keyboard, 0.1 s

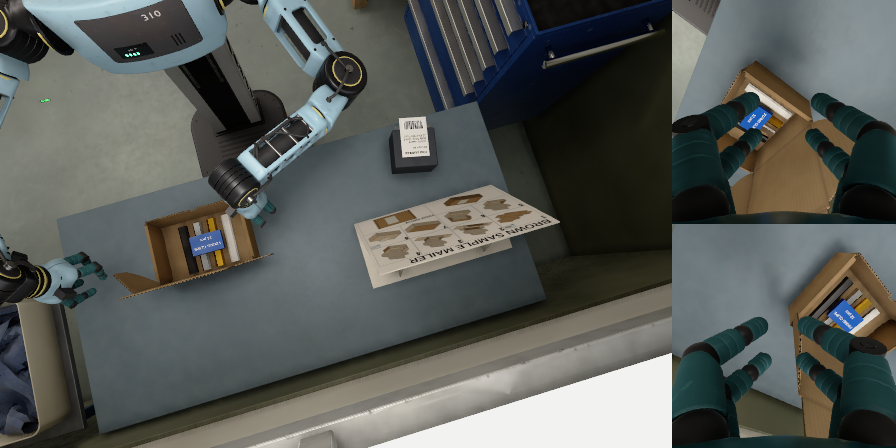R -540 851 -15, 9 100 1, 55 -6 83, 24, tips 18 -21 131, 19 19 131, -19 19 131, -19 -20 131. L -196 873 153, -9 100 0, 80 7 -60, 42, tips 18 30 131, 19 -28 131, -19 -28 131, -19 28 131. Base. Camera 1110, 0 99 13, 100 0 0

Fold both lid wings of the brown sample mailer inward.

R> d11 f2 s1 L> d4 r2 s11 e4 j1 x8
